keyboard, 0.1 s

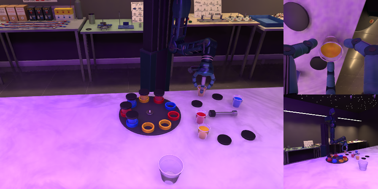R 351 617 1038, 0 100 0, 29 0 96, 64, tips 0 -41 153, 35 20 153, -35 20 153. Base. Camera 671, 0 54 84, 100 0 0

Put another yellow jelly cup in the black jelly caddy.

> f1 x11 thumb 0 1 0 index -1 -1 0 middle 1 -1 0
